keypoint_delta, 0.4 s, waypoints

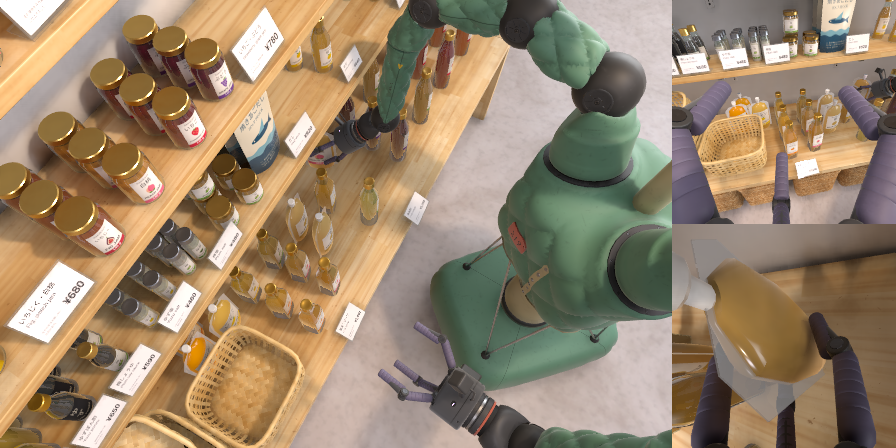R -124 1189 773, -76 65 1, 1 0 100, 56. L 48 834 137, -78 7 62, 55 -40 73, 102. Camera 1749, -6 91 41, 100 7 0

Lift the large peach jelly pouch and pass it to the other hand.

R631432458513500479490500460 L500500500500500500500500500
